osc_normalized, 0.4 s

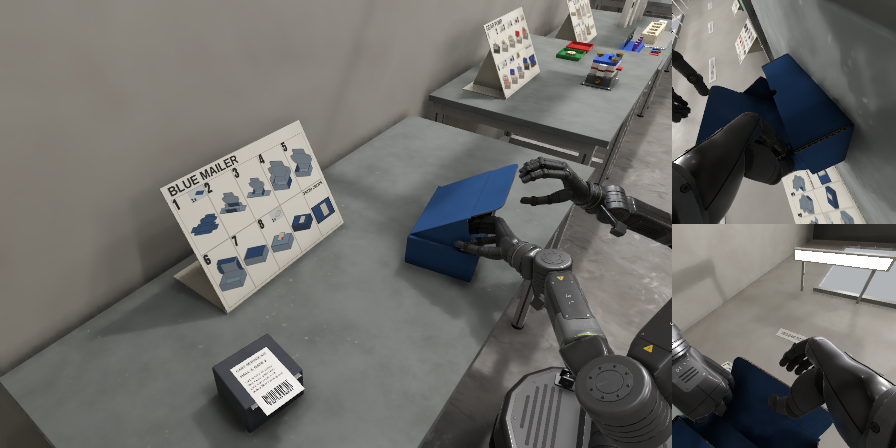R 370 -10 988, 88 42 -24, 18 18 97, 47, tips 15 16 124, 21 78 125, 4 77 125, -12 78 122, -27 80 109. L 469 101 881, 97 5 -25, -5 100 -2, 0, tips 15 -34 124, 22 -47 125, 5 -49 124, -12 -51 121, -27 -54 109. Base. Camera 344 977 1550, 37 -71 -60, -89 -46 1

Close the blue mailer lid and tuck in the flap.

[0.074, 0.061, 0.074, 0.092, 0.027, -0.002, 0.03, 0.000, 0.000, 0.000, 0.000, 0.000, 0.000, 0.000, 0.000, 0.000, 0.000, 0.000, 0.000, 0.000, 0.000, 0.000, 0.000, 0.000, 0.000, 0.000, 0.000, 0.000, 1.00, 0.004, -0.029, -0.013, 0.004, 0.019, -0.005, 0.000, 0.010, -0.002, 0.000, 0.000, 0.000, 0.000, 0.000, 0.000, 0.000, 0.000, 0.000]
